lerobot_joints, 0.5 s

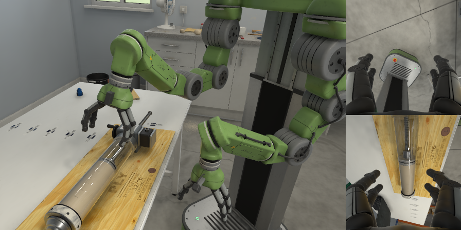R joints -16 8 70 51 114 147 1, 594 -75 187, 30 -2 -95, -64 74 -22, 100, tips 19 -58 147, 18 58 147, -18 58 146, -18 -58 147. L joints -13 -30 49 96 115 153 -118, 373 134 -20, 0 0 -100, 42 -91 0, 126, tips 18 74 147, 18 -74 147, -18 -74 147, -18 74 147. Torso joints 583. Camera 780 540 567, -50 -74 -45, -84 54 5
{"right_j1.pos": -16.4, "right_j2.pos": 8.1, "right_j3.pos": 69.7, "right_j4.pos": 51.4, "right_j5.pos": 113.7, "right_j6.pos": 147.4, "right_j7.pos": 1.1, "right_grip.pos": 79, "right_thumb_x.pos": 18.8, "right_thumb_y.pos": -57.9, "right_thumb_z.pos": 146.9, "right_index_x.pos": 18.4, "right_index_y.pos": 58.2, "right_index_z.pos": 146.9, "right_middle_x.pos": -18.4, "right_middle_y.pos": 58.1, "right_middle_z.pos": 146.3, "right_ring_x.pos": -18.4, "right_ring_y.pos": -58.2, "right_ring_z.pos": 146.5, "left_j1.pos": -12.5, "left_j2.pos": -29.8, "left_j3.pos": 49.2, "left_j4.pos": 95.6, "left_j5.pos": 115.0, "left_j6.pos": 153.5, "left_j7.pos": -117.5, "left_grip.pos": 100, "left_thumb_x.pos": 18.4, "left_thumb_y.pos": 74.0, "left_thumb_z.pos": 146.6, "left_index_x.pos": 18.4, "left_index_y.pos": -74.1, "left_index_z.pos": 146.5, "left_middle_x.pos": -18.4, "left_middle_y.pos": -74.1, "left_middle_z.pos": 146.5, "left_ring_x.pos": -18.4, "left_ring_y.pos": 74.1, "left_ring_z.pos": 146.5, "t1.pos": 582.8}

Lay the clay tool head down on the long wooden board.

{"right_j1.pos": -16.4, "right_j2.pos": 9.5, "right_j3.pos": 72.7, "right_j4.pos": 48.0, "right_j5.pos": 111.2, "right_j6.pos": 150.3, "right_j7.pos": -1.4, "right_grip.pos": 79, "right_thumb_x.pos": 18.9, "right_thumb_y.pos": -57.8, "right_thumb_z.pos": 147.0, "right_index_x.pos": 18.4, "right_index_y.pos": 58.2, "right_index_z.pos": 146.9, "right_middle_x.pos": -18.4, "right_middle_y.pos": 58.6, "right_middle_z.pos": 146.3, "right_ring_x.pos": -18.4, "right_ring_y.pos": -59.2, "right_ring_z.pos": 146.6, "left_j1.pos": -12.5, "left_j2.pos": -29.8, "left_j3.pos": 49.2, "left_j4.pos": 95.6, "left_j5.pos": 114.9, "left_j6.pos": 153.5, "left_j7.pos": -117.6, "left_grip.pos": 100, "left_thumb_x.pos": 18.4, "left_thumb_y.pos": 74.0, "left_thumb_z.pos": 146.6, "left_index_x.pos": 18.4, "left_index_y.pos": -74.1, "left_index_z.pos": 146.5, "left_middle_x.pos": -18.4, "left_middle_y.pos": -74.1, "left_middle_z.pos": 146.5, "left_ring_x.pos": -18.4, "left_ring_y.pos": 74.1, "left_ring_z.pos": 146.5, "t1.pos": 582.8}
